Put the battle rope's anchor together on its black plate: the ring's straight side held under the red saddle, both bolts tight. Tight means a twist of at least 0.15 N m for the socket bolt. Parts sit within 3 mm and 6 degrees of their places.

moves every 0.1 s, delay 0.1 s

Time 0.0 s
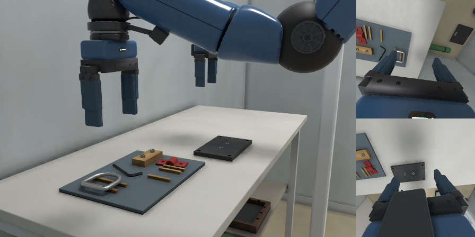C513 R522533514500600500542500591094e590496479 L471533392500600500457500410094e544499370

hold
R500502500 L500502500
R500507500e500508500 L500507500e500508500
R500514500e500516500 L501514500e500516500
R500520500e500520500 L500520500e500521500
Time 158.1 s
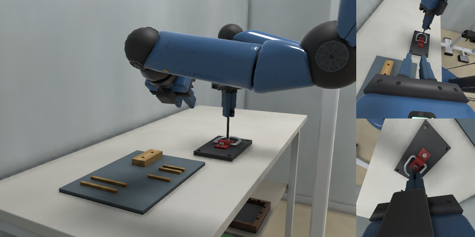C513 R537555498500600500406500467005e610509466 L505537452535557574590500457024e556505374

R501500500500509500500
R500500500500520499500
R499500500500533499500
R500500500500544500500
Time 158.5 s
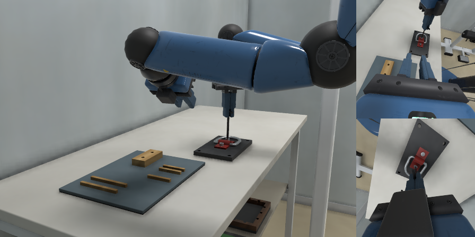C513 R537556499500600500401500489005e610509466 L505537452535557574590500457024e556505374

R500500500500549500500
R500499500500550500500
R500499500500550500500
R500499500500549500500
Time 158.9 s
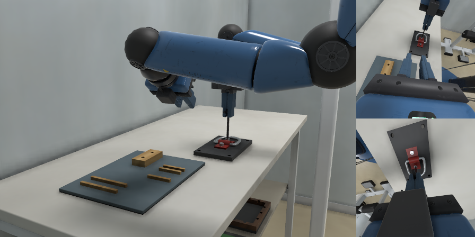C513 R537556499500600500426500567005e610509466 L505537452535557574590500457024e556505374

R500499500500549500500
R500499500500550500500
R500499500500550500500
R500499500500550500500
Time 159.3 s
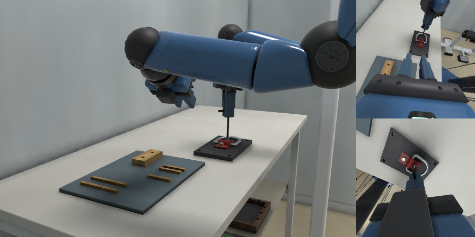C513 R538556499500600500483500599005e610509466 L505537452535557574590500457024e556505374

R500499500500550500500
R500499500500550500500
R500500501500550500500
R500500501500549500500
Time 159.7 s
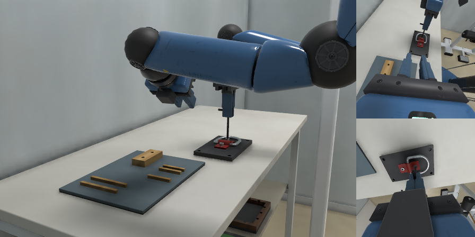C513 R538556499500600500557500582005e610509466 L505537452535557574590500457024e556505374

R500500501500549500500
R500500500500550500500
R500500500501550500500
R500500500501550500500
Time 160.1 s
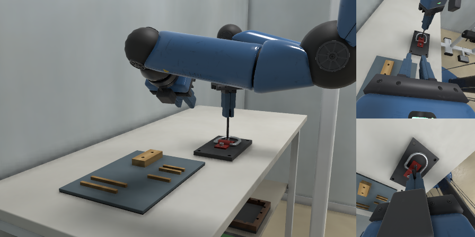C513 R538556498501600499599500510005e609509467 L505537452535557574590500457024e556505374

R501500501500550501500
R501500501500550501500
R500500500501550500500
R499500499501550499500
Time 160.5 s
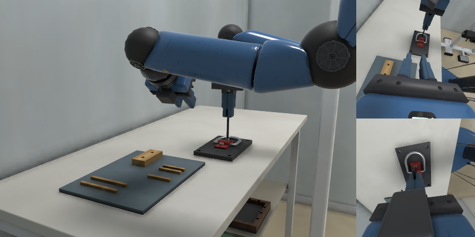C513 R538556498500600499578500438005e610509467 L505537452535557574590500457024e556505374

R500500500500549500500
R501500500500549501500
R501500500500549501500
R500499500500545500500
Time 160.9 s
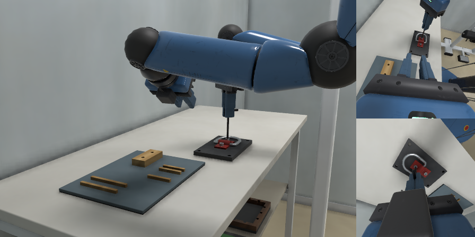C513 R537556498499600500514500401005e610509466 L505537452535557574590500457024e556505374

R500499500500533500500
R501499499501520500500
R501498499501510500500
hold
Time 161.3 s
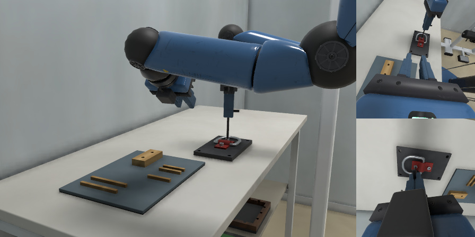C513 R537556498499600501479500402005e610509466 L505537452535557574590500457024e556505374

R501497499
R501497499
R501497499
R500498501499498499500
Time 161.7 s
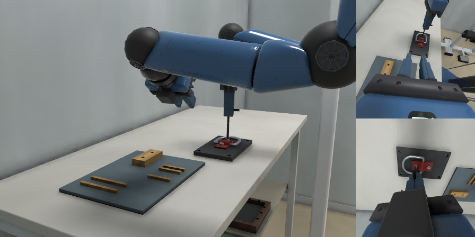C513 R538555498499600501478501402005e610509466 L505537452535557574590500457024e556505374

R500498501499489500500
R500499500500478500500
R500500501500464500500
R500499500500453500500
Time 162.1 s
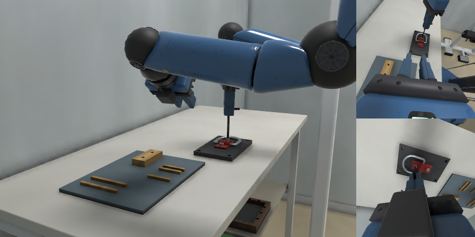C513 R538554498500600500512500401005e610509467 L505537452535557574590500457024e556505374

R500499500500448500500
R500499500500447500500
R499499500500447500500
R499500500500447500500
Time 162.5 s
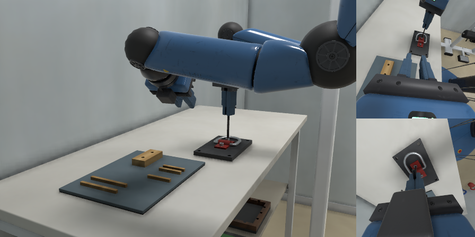C513 R538554498500600500574500433005e610509467 L505537452535557574590500457024e556505374

R500500500500447500500
R500500500500447500500
R500500500500447500500
R500500500500447500500
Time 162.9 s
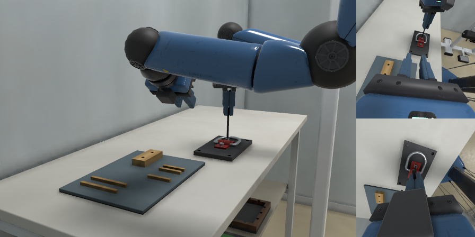C513 R538554498500600500598500518005e610509467 L505537452535557574590500457024e556505374

R501500499500447500500
R501500499500446500500
R500499500500446500500
R500499500500447500500
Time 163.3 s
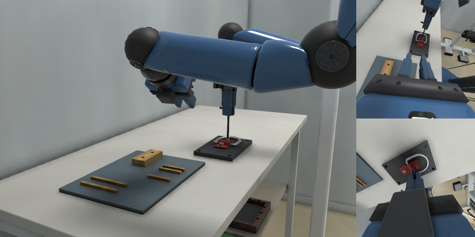C513 R538554499500600500561500579005e610509466 L505537452535557574590500457024e556505374

R500499500500447500500
R500499500500447500500
R500500500500447500500
R500500499501447500500
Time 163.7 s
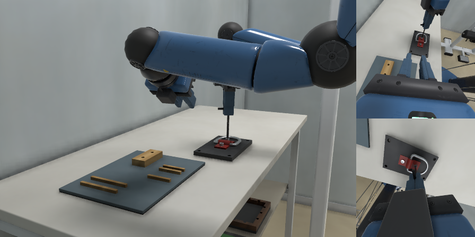C513 R538554499500600500474500597005e610509467 L505537452535557574590500457024e556505374

R500499499501447500500
R501499500500446500500
R501500500500446500500
R500500500500447500500
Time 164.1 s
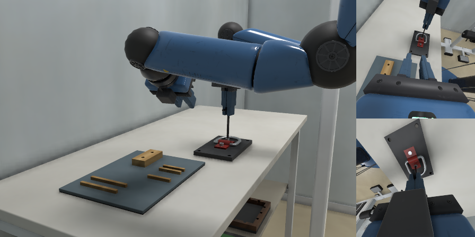C513 R537554499500600500417500555005e610509466 L505537452535557574590500457024e556505374

R500500500500447500500
R500500500500449500500
R500500500500462500500
R500499500500477500500
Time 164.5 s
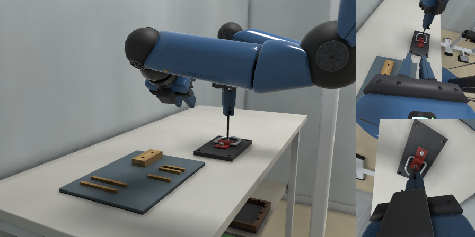C513 R537554499500600500402500481005e610509467 L505537452535557574590500457024e556505374

R500500500500489500500
hold
R500501500
hold
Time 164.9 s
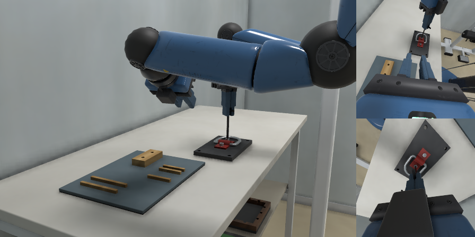C513 R537555499500600500406500467005e610509467 L505537452535557574590500457024e556505374

R500501500
R500501500
hold
hold
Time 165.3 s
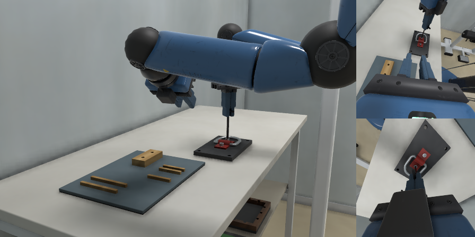C513 R537555498500600500406500467005e609509467 L505537452535557574590500457024e556505374

hold
hold
R500501500
R501501501
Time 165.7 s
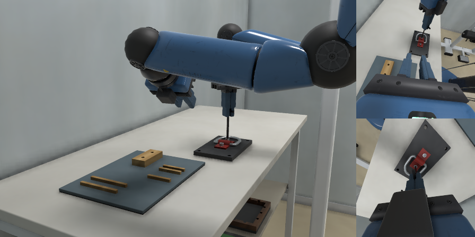C513 R537555498500600500406500467005e609509467 L505537452535557574590500457024e556505374

R501501501
hold
R501500500501501500500
R501500500501509500500
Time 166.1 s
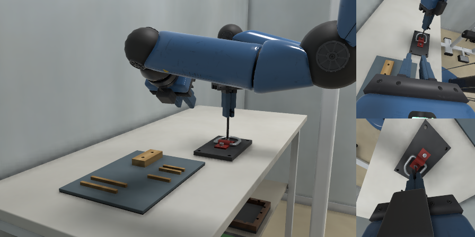C513 R537556498500600500405500468005e610509466 L505537452535557574590500457024e556505374

R501501501500520500500
R501501501500533500500
R500501499501544499500
R500500500501549499500
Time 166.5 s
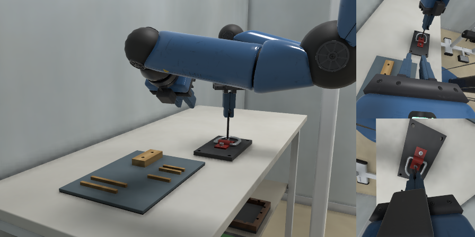C513 R537556499500600501401500516005e610509466 L505537452535557574590500457024e556505374

R501500501500550500500
R501500501500550500500
R500500501500549499500
R500500501500549499500
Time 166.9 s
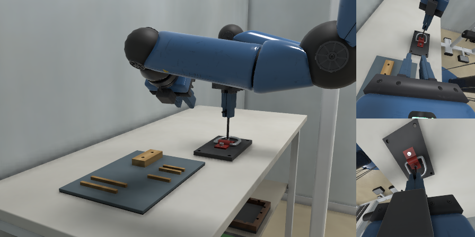C513 R537556499500600500432500574005e610509466 L505537452535557574590500457024e556505374

R501500501500550500500
R500500500501550500500
R500500500501550499500
R500500501500550500500
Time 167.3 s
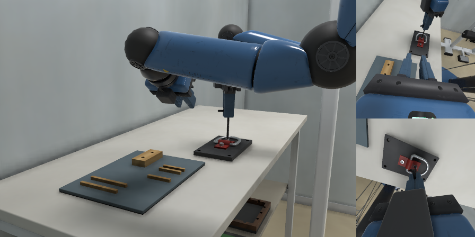C513 R538556499500600500503500600005e610509466 L505537452535557574590500457024e556505374

R500500501500550500500
R500500501500549500500
R500500501500549500500
R500500502500550500500
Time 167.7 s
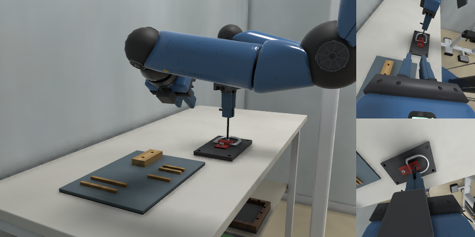C513 R538556499500600499578501563005e610509467 L505537452535557574590500457024e556505374

R500500501501550500500
R500500501501550500500
R501500501501550500500
R501500501501550500500
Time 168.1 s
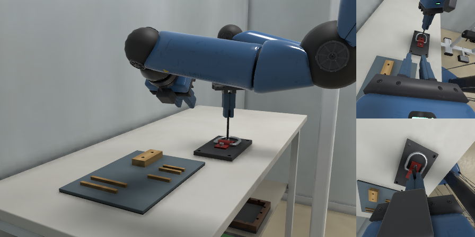C513 R538556498500600499600500491005e610509467 L505537452535557574590500457024e556505374

R501500501501550500500
R500500500501550500500
R500499500501550500500
R501499501500549500500
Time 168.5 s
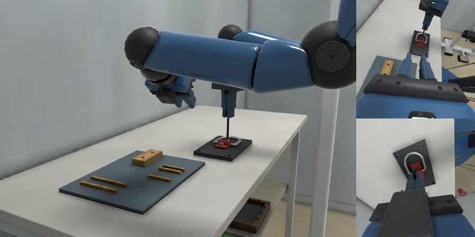C513 R538556498499600500565500424005e610509466 L505537452535557574590500457024e556505374

R500499501500549500500
R500499500501549499500
R501499500501545500500
R500499500501533500500
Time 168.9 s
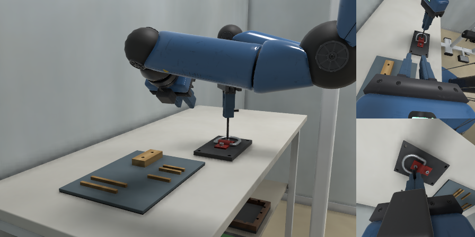C513 R537556498499600500497500400005e610509466 L505537452535557574590500457024e556505374

R500499500500520500500
R500499500500510500500
hold
R500497501
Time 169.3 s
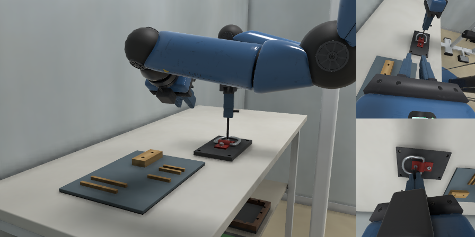C513 R537556498499600500478500402005e610509467 L505537452535557574590500457024e556505374

R500496501
R500496500
R500497500501498500500
R501499500500489500500
